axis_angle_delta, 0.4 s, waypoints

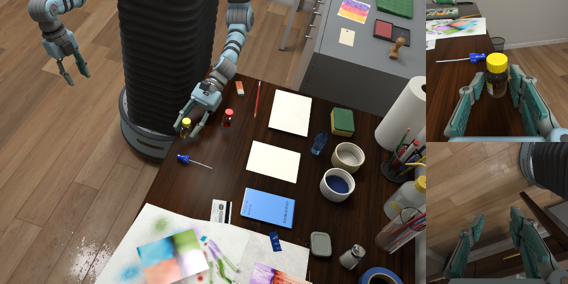R 503 -126 798, 0 26 -97, -91 39 10, 44. L 556 268 777, 90 -21 -39, -22 -97 0, 42. Camera 1280 483 1712, -60 -11 -79, -31 95 11

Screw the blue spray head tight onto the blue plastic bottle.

right position: 0.0 0.0 0.0
left position: -0.8 0.1 0.2; rotation: 0.12 0.98 -0.17 0.1; gripper: 5.6
